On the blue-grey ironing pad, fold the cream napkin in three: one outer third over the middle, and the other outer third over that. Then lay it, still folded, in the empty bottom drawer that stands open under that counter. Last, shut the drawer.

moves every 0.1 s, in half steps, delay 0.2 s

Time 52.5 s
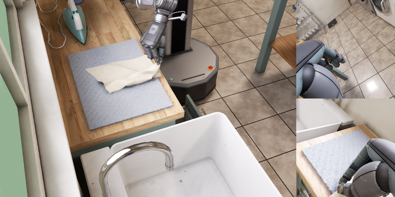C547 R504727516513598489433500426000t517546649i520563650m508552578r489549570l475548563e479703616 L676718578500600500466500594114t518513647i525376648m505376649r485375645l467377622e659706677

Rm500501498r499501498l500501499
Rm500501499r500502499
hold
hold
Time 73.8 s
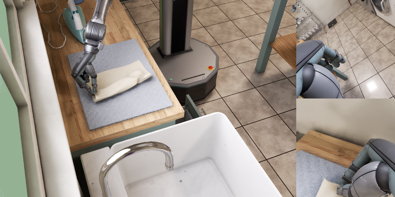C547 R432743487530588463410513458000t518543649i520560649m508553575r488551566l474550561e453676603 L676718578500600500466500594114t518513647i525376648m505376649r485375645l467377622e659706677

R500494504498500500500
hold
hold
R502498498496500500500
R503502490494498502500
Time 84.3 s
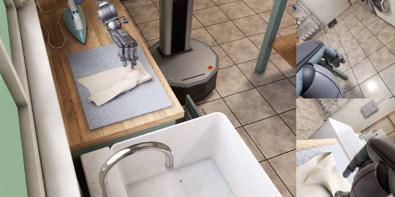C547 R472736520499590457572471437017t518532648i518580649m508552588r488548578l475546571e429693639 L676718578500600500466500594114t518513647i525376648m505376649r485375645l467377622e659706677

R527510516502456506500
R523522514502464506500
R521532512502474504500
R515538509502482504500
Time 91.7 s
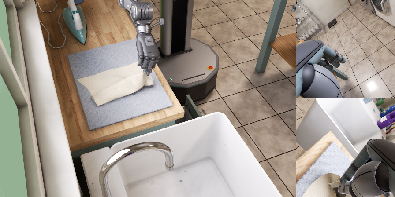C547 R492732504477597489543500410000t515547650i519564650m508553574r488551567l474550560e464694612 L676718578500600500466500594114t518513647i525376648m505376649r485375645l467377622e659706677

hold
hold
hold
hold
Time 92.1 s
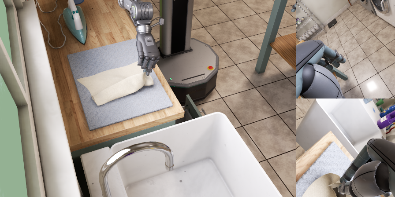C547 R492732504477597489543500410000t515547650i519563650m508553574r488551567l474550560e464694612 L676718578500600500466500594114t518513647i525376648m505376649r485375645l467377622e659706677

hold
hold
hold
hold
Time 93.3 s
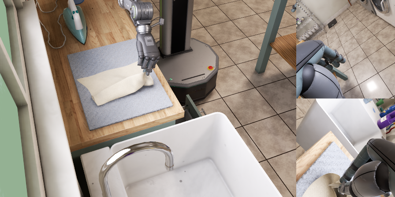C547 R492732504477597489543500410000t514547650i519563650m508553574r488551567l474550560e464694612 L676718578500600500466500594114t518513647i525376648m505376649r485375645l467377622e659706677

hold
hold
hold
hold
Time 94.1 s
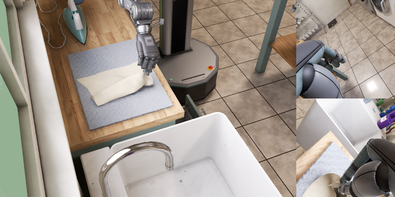C547 R492732504477597489543500410000t514547649i519564650m508553574r488551567l474550560e464694612 L676718578500600500466500594114t518513647i525376648m505376649r485375645l467377622e659706677

hold
hold
hold
hold
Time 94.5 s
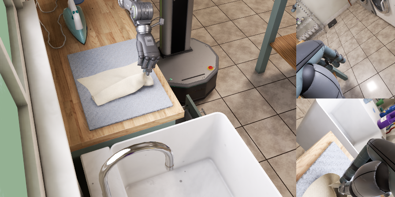C547 R492732504477597489543500410000t514547649i519563650m508553574r488551567l474550560e464694612 L676718578500600500466500594114t518513647i525376648m505376649r485375645l467377622e659706677

hold
hold
hold
hold
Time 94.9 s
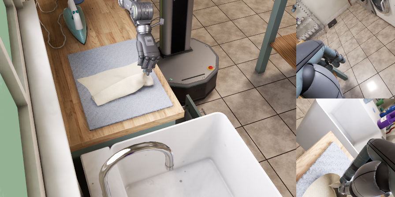C547 R492732504477597489543500410000t514547649i519563650m508553574r488551567l474550560e464694612 L676718578500600500466500594114t518513647i525376648m505376649r485375645l467377622e659706677

hold
hold
hold
hold
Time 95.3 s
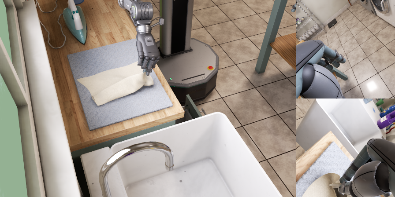C547 R492732504477597489543500410000t514547649i519563650m508553574r488551567l474550560e464694612 L676718578500600500466500594114t518513647i525376648m505376649r485375645l467377622e659706677

hold
hold
hold
hold
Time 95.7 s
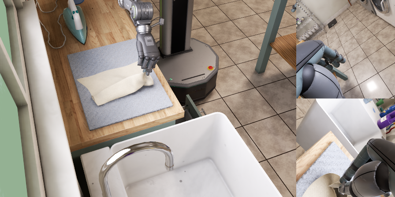C547 R492732504477597489543500410000t514547649i519564650m508553574r488551567l474550560e464694612 L676718578500600500466500594114t518513647i525376648m505376649r485375645l467377622e659706677

hold
hold
hold
hold
hold
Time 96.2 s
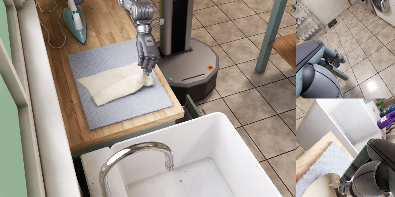C547 R492732504477597489543500410000t514547649i519564650m508553574r488551567l474550560e464694612 L676718578500600500466500594114t518513647i525376648m505376649r485375645l467377622e659706677

hold
hold
hold
hold
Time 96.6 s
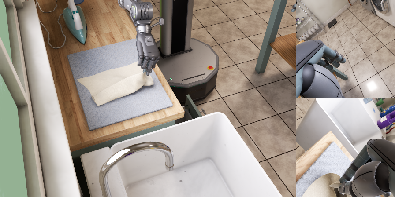C547 R492732504477597489543500410000t514547649i519564650m508553574r488551567l474550560e464694612 L676718578500600500466500594114t518513647i525376648m505376649r485375645l467377622e659706677

hold
hold
hold
hold
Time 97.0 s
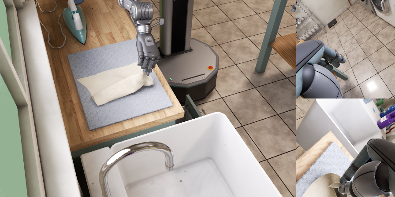C547 R492732504477597489543500410000t514547649i519564650m508553574r488551567l474550560e464694612 L676718578500600500466500594114t518513647i525376648m505376649r485375645l467377622e659706677

hold
hold
hold
hold
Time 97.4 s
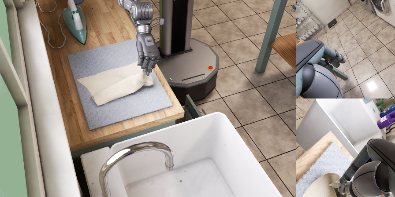C547 R492732504477597489543500410000t514547649i519564650m508553574r488551567l474550560e464694612 L676718578500600500466500594114t518513647i525376648m505376649r485375645l467377622e659706677

R505500490502502500500
R512502475502504502500
R521504458504506502500
R524506448504508502500
R526508442502508502500
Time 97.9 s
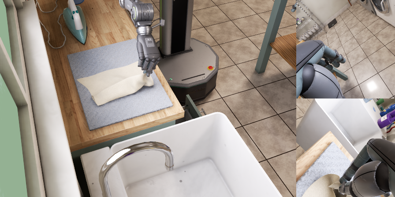C547 R493732502476597490542501409000t514547649i519563650m508553574r488551567l474550560e466693610 L676718578500600500466500594114t518513647i525376648m505376649r485375645l467377622e659706677

R526510442502508502500
R522518444500508502500
R520522448
R517524455498506502500
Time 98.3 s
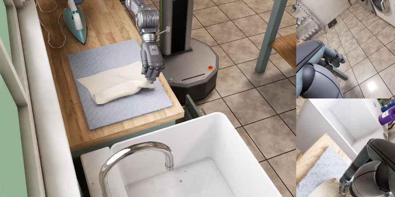C547 R496734493475597494538503407000t514547649i519563650m508553574r488551567l474550560e475688603 L676718578500600500466500594114t518513647i525376648m505376649r485375645l467377622e659706677

R515522461
R510514475498504500500
hold
hold
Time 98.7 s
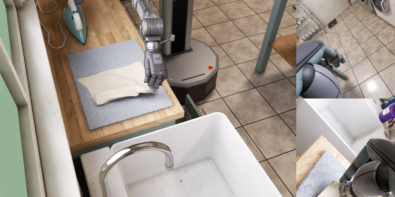C547 R499739485475597495535504406000t514547649i519563650m508553574r488551567l474550560e484681596 L676718578500600500466500594114t518513647i525376648m505376649r485375645l467377622e659706677

hold
hold
hold
hold
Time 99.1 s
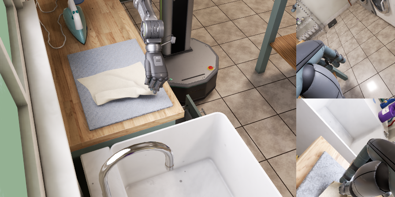C547 R499739484475597494534503406000t514547649i519563650m508553574r488551567l474550560e486679594 L676718578500600500466500594114t518513647i525376648m505376649r485375645l467377622e659706677

Rt505513496i502490497m500500501r500500501l500500501
Rt505501498i500501499m500499506r500498505l501497503
Rt504488499i498515501m499501509r500497509l501498505
Rt504486499i498519500m499499511r500497510l501498508
Rt502485499i498520499m500499509
Rt500493499i499507498m500500503r500500502
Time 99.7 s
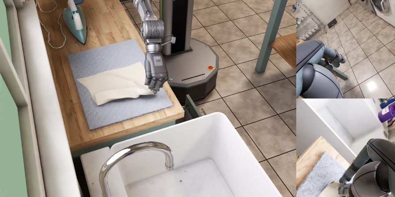C547 R499739484475597494534503406000t516545648i519565650m508553580r488549571l474547563e486679594 L676718578500600500466500594114t518513647i525376648m505376649r485375645l467377622e659706677

Rt500498500i500501499m500500502r500500501l500500502
Rr500500501l500500502
Ri500499500
hold
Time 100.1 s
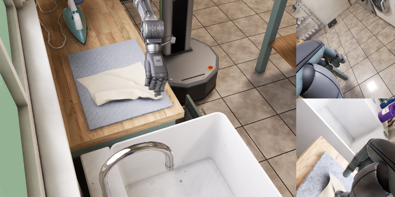C547 R499739484475597494534503406017t518532648i518581649m507553587r488548577l474547569e486679594 L676718578500600500466500594114t518513647i525376648m505376649r485375645l467377622e659706677

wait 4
R498496502
hold
hold
hold
R500492504
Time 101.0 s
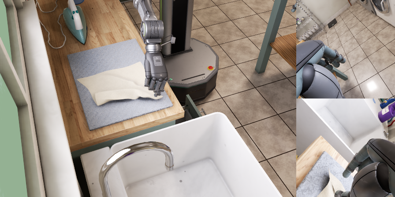C547 R499739484475597494534503406017t518532648i518580649m507552588r488548579l474547571e486679594 L676718578500600500466500594114t518513647i525376648m505376649r485375645l467377622e659706677

R501472508494500498500
R497450512488500495500
R473436518479500494500
R443438520475502492500
R405456521473504492500
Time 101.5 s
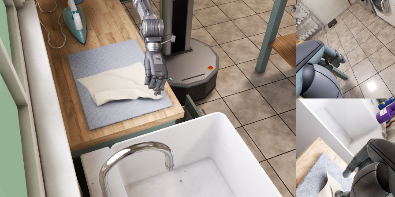C547 R499736484475597492534501406016t518532648i518580649m507552588r488548579l474547571e484680596 L676718578500600500466500594114t518513647i525376648m505376649r485375645l467377622e659706677

R379478521473506490500
R361492519473508490500
R355498517473508490500
R353500517473508492500
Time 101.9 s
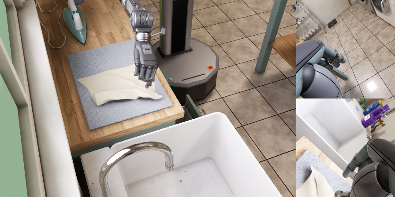C547 R488729486479595479532486406016t518532648i518580649m507552588r488548579l474547571e469687604 L676718579500600500466500594114t518513647i525376648m505376649r485375645l467377622e659706677

R357500517473506492500
R369500516475506494500
R387498515479506494500
R423498512
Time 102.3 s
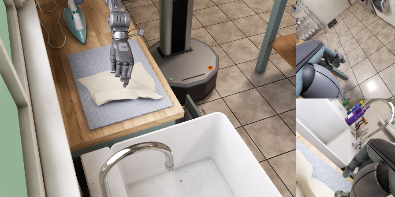C547 R465729487483593467527472408016t518532648i518580649m507552588r488548579l474547571e451688613 L676718578500600500466500594114t518513647i525376648m505376649r485375645l467377622e659706677

hold
hold
R496498504498500500500
R500496502
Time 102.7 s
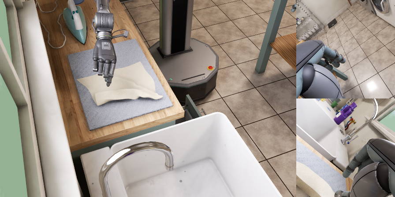C547 R451729489485590459524463410016t518532648i518580649m507552588r488548579l474547571e442687618 L676718578500600500466500594114t518513647i525376648m505376649r485375645l467377622e659706677

hold
hold
hold
hold
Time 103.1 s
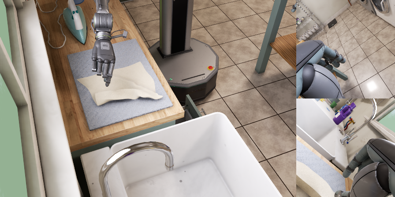C547 R450729489485590458524463410016t518532648i518580649m507552588r488548579l474547571e442687619 L676718578500600500466500594114t518513647i525376648m505376649r485375645l467377622e659706677

hold
R504496504
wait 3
R503498514504514496500t500498500i500501500
R504500526507528491500t500494500i500505500
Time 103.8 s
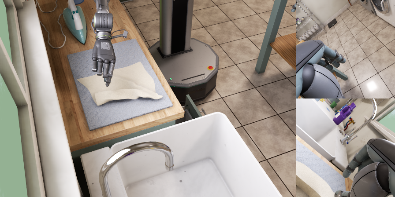C547 R450729489485590458524463410016t518532648i518580649m507552588r488548579l474547571e442687619 L676718578500600500466500594114t518513647i525376648m505376649r485375645l467377622e659706677

R503500536511540489500t500491500i500508500
R503498540513544489500t500489500i500510500
R501498540513546489500t500489500i500511500
R501498540513546487500t500489500i500511500
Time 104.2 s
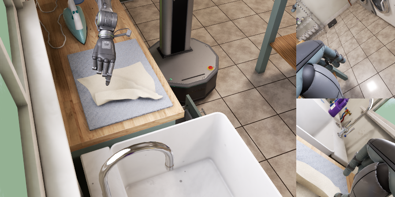C547 R451730492483592464510466407026t518525648i518586649m507552589r488548579l474547571e442688620 L676718578500600500466500594114t518513647i525376648m505376649r485375645l467377622e659706677

R499500540513548487500t500489500i500511500
R499500542515548487500t500488500i500511500
R499502542515546489500t500488500i500511500
R499504542515546489500t500488500i499511500
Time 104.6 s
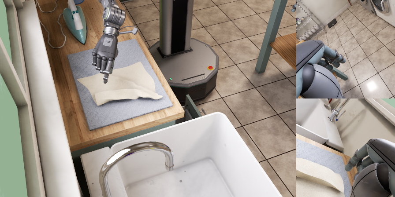C547 R451730499483595475484473405046t518512648i518600649m507552589r488548579l474547571e444691621 L676718578500600500466500594114t518513647i525376648m505376649r485375645l467377622e659706677

R499506542513546489500t500489500i500511500
R499506542509548487500t500492500i500508500
R499506542507548487500
R499508542505548488500
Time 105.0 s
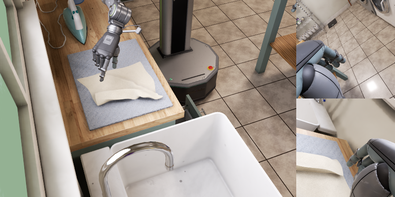C547 R450732505485598486459481411069t518497648i518615649m507552589r488548579l474547571e447692620 L676718578500600500466500594114t518513647i525376648m505376649r485375645l467377622e659706677

R497510542505548488500
R497510542505548488500
R497510540505548490500
R497512540505548490500
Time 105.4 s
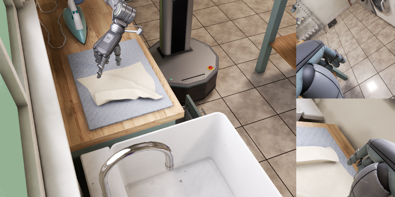C547 R450734512489599492436487424073t518494648i518617649m507552589r488548579l474547571e449693620 L676718578500600500466500594114t518513647i525376648m505376649r485375645l467377622e659706677

R497514542505548488500
R495514544505548488500
R495514544505548488500
R495512542505544490500
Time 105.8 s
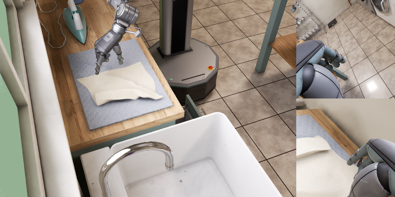C547 R450736518494600496418493443073t518494648i518617649m507552589r488548579l474547571e451694619 L676718578500600500466500594114t518513647i525376648m505376649r485375645l467377622e659706677

R496508530505532492500
R497504518504520496500
hold
hold
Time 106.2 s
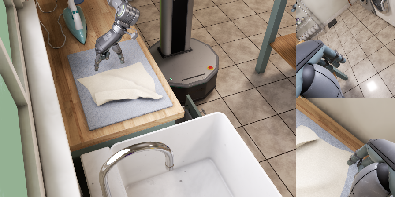C547 R449738524500600499407499462073t518494648i518617649m507552589r488548579l474547571e452694619 L676718578500600500466500594114t518513647i525376648m505376649r485375645l467377622e659706677

hold
hold
R502512502496500498500
R504528500494500498500
R504540500492500497500
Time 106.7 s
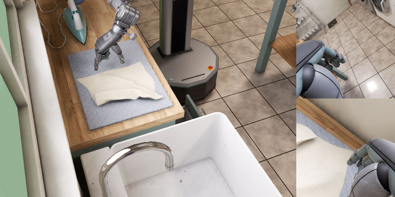C547 R449738524500600500406500465073t518494648i518617649m507552589r488548579l474547571e453694618 L676718578500600500466500594114t518513647i525376648m505376649r485375645l467377622e659706677

R502542498492500499500
R502538500492500499500
R502530500492498499500
R502518502
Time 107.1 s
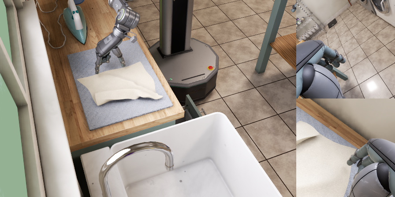C547 R449744523501600497406500465073t518494648i518617649m507552589r488548579l474547571e454696620 L676718578500600500466500594114t518513647i525376648m505376649r485375645l467377622e659706677

hold
hold
Rt500502501i500497501m500500499
Rt500506501i500493501m500500497r500500497l501500498
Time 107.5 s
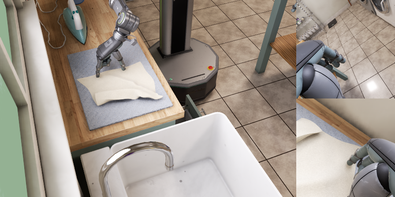C547 R449748523502600493407499464073t518494648i518617649m507552589r488548579l474547571e454698622 L676718578500600500466500594114t518513647i525376648m505376649r485375645l467377622e659706677

Rt500509502i500490502m500500496r500500496l501500497
R500500504m500500496
R499502514m500500496r500500496l501501497
R496502526m500500496l501501497
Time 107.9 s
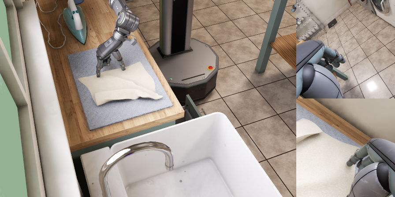C547 R449748523502600493407499464068t517497649i518613650m507552586r488548576l475547569e454698622 L676718578500600500466500594114t518513647i525376648m505376649r485375645l467377622e659706677

R491502541t500504500m500500496r500500497
R488504555m500500496r500501497l500500497
R485504567m500500496r500501497
R484504575m500500497r500501497l500500497
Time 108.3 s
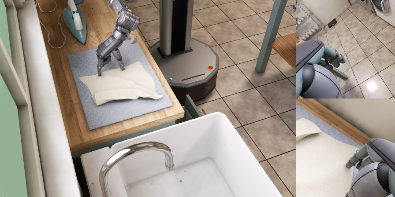C547 R449747525502600493407499464061t521501650i518608651m507552581r489548573l475548566e452699624 L676718578500600500466500594114t518513647i525376648m505376649r485375645l467377622e659706677

R484504579m500500497r499501497l500501497
R484504583t497500500m500501497
R484504583t497499500i500501500r499501498
R482506586m500501500r500502499l500501499
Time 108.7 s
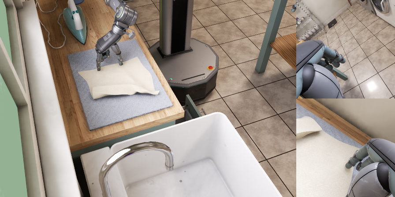C547 R447747535502600492407499464060t521503650i518608651m507552577r489549569l475548562e446701632 L676718578500600500466500594114t518513647i525376648m505376649r485375645l467377622e659706677

R484506583l500501500
R484506583t497502500i500498500
R482506584i500497500
R482506586t496503500m500500499
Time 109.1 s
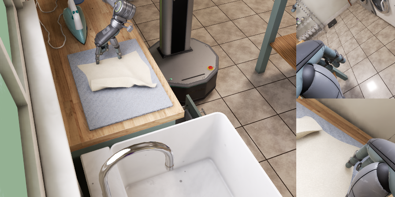C547 R445747547502600492407499464062t522501650i518609651m507554575r488551567l474550561e439702642 L676718578500600500466500594114t518513647i525376648m505376649r485375645l467377622e659706676

R482506586
R482506586t495500500i499501500
R482506584t495498499i499503499m500500501
R484506579t495496499i500504499m500499503r500500501l501499501
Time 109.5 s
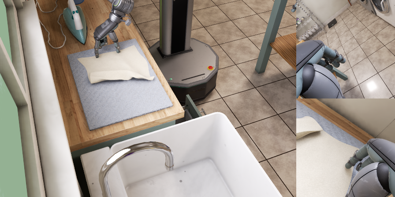C547 R442747559503600492407500464060t523503650i519607651m507554575r488551567l474550561e432702652 L676718578500600500466500594114t518513647i525376648m505376649r485375645l467377622e659706676

R485506571i500503499m500499504r500499502l501499502
R488506559m500499504r500499503l501499503
R491504543t495499499i499501499m500499504r500499503l501499503
Rt495499499m500499504r500499504l500499503
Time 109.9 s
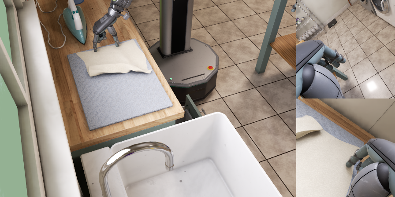C547 R440748570503600492407500464065t523499649i519611650m507553577r488550568l474549562e425701662 L676718578500600500466500594114t518513647i525376648m505376649r485375645l467377622e659706676

Ri499501500l500499503
R499504508t496500500i500499500m500500503r500499503l500499503
Rt496501500m500500503r500499502
Rr500499502l501500502
